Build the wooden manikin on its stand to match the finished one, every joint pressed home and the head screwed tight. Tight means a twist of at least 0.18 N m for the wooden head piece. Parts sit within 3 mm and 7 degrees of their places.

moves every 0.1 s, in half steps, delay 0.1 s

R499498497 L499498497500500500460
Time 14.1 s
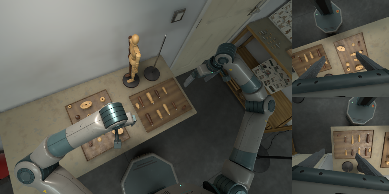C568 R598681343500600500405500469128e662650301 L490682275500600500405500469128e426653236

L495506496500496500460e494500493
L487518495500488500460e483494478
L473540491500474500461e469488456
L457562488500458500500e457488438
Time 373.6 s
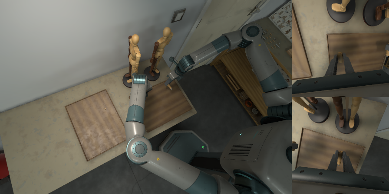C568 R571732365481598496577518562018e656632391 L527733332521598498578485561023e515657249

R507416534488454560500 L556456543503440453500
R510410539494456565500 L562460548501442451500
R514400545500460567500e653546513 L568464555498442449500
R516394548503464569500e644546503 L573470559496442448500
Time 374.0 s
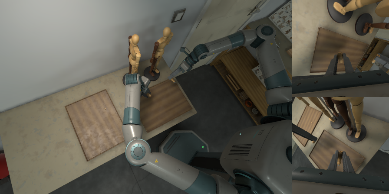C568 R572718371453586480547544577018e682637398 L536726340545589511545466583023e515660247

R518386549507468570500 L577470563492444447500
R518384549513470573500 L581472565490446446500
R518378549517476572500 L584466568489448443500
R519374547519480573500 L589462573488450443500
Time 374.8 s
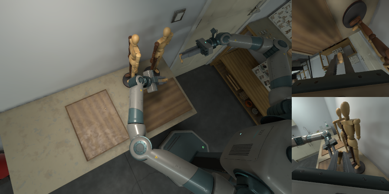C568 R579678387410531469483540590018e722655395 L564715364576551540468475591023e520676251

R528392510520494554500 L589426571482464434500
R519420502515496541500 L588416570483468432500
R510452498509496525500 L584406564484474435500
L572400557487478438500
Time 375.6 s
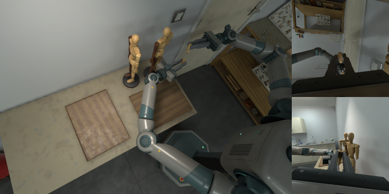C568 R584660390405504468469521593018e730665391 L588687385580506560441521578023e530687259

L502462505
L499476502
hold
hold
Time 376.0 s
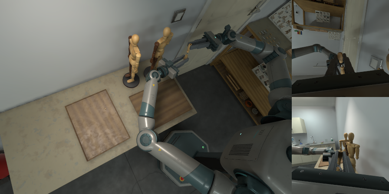C568 R584660390405504468469521593018e730665391 L589681386580504560441523577023e529684261

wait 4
R498496495 L501498494
hold
hold
hold
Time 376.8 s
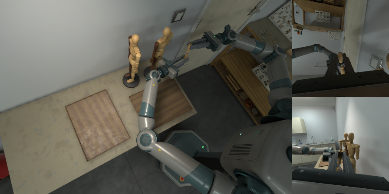C568 R584659389405504468469521593018e730665391 L589681386580504560441523577023e529684261

hold
L499496497501502498500
L499494497504508495500
L500494500505512493500
L500494500505516493500
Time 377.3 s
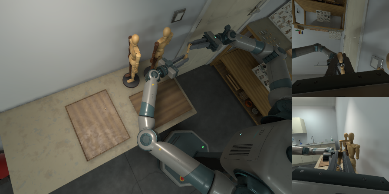C568 R584659389405504468469521593018e730665391 L588681386581503558443523579023e530685261

L500494500505516493500
L501492498504514495500
hold
hold
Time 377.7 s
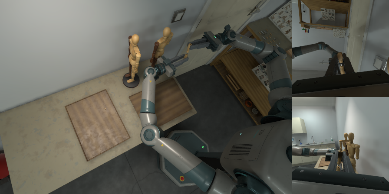C568 R584659390405504468469521593018e730665391 L588680387586498551451522584023e534685267

hold
L500498496501500498500
hold
hold
L501496498502502501500
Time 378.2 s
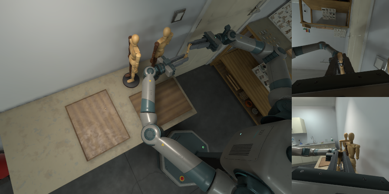C568 R584659389405504468469521593018e730665391 L588680386587498550452523585023e535685268

L501494498502504501500
L501492498500506500500
L502492496
L500492496500504500500
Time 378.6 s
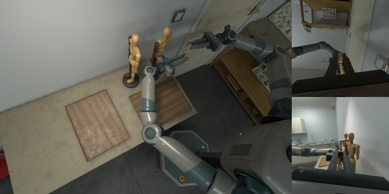C568 R584659389405504468469521593018e730665391 L588680387588497548453522586023e536685269

L500490496
L499490497
L499488497
L499490497
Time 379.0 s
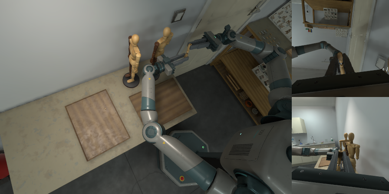C568 R584659389405504468469521593018e730665391 L588679387588497547455522586023e536684270

L499488497
L501490498
L501488498
L501490498
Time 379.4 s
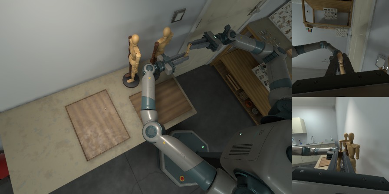C568 R584659389405504468469521593018e730665391 L588677387588498547455522586023e536683271

L499488497
L499488497
hold
hold
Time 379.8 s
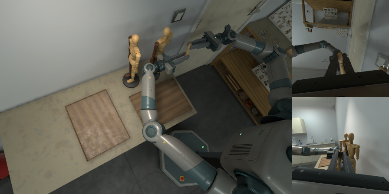C568 R584659390405503468469521593018e730665391 L588676387588498547455522586023e536682271

hold
hold
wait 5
L501494498501500498509
hold
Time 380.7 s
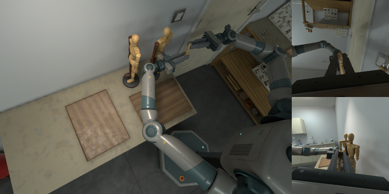C568 R584659390405503468469521593018e730665391 L588676387588498547455522586023e536681271

hold
L500496496500500500509
R501502494
L500498496500500500509
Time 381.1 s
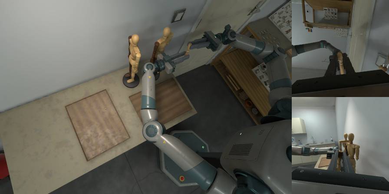C568 R584659390405503468469521593018e730665391 L588676388588498547455522586025e536681271

hold
L500500496501500498509
hold
hold
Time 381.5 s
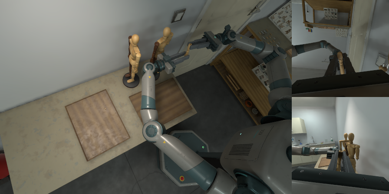C568 R584659389405503468469521593018e730665391 L588676387589498546455522587025e536681271

hold
L502498496500500500515
L502498496500500500514
hold
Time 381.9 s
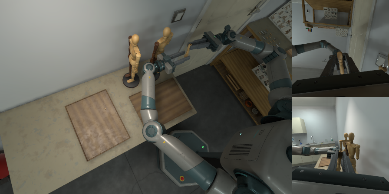C568 R584659389405504468469521593018e730665391 L588676387588497547455523587039e536682271

L496498494
R502498496 L489498491
R505498498 L471498481
R510498502 L452498469
R516504513 L435500448
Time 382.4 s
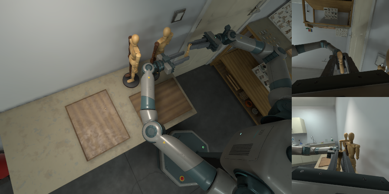C568 R584660389405504468469521593018e730665391 L586676387589498546455523587039e536682270

R517514527504498502500 L423498430502500501500
R514534545506498502500e492522499 L417498410
R505554561509498504500e475536502 L415496399
R486572568512498507500e456550505 L417498389
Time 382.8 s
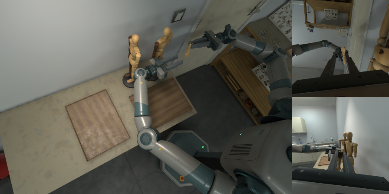C568 R586662394406504467468520593018e731666390 L574676377588498547455522586039e528682261

R464584565516498509500 L419498385502502501500
R440586555518500510500 L421498384
R419582542518500508500 L426496382
R408566526517500507500 L429492381
